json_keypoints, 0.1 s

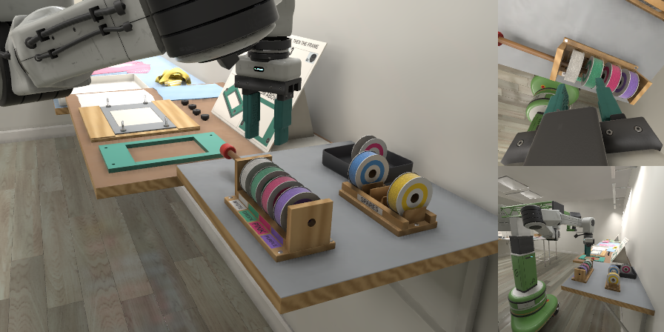R 674 -28 143, 0 -1 -100, 56 -83 1, 47. Camera 381 -721 383, 33 87 -37, 94 -35 1
{"arm": {"points": [674.5, -27.1, 262.7, 655.3, -0.9, 142.4, 692.6, -56.0, 142.9]}}

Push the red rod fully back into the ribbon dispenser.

{"arm": {"points": [674.0, 9.9, 260.4, 650.6, 32.5, 140.2, 696.9, -15.3, 140.6]}}
